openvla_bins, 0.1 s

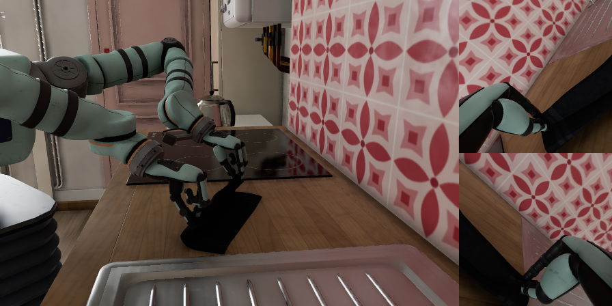R -48 105 636, 31 94 16, 90 -23 -36, 1, tips 10 20 104, 16 30 100, 5 38 53. L 18 51 835, 30 94 14, -89 22 41, 0, tips 12 -33 105, 14 -46 106, 5 -38 53. Camera 323, 0 -96 -27

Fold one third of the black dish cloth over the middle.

126 131 130 126 129 123 0 128 128 128 128 128 128 128 128 128 126 131 130 126 129 124 0 128 128 128 128 128 128 128 128 128
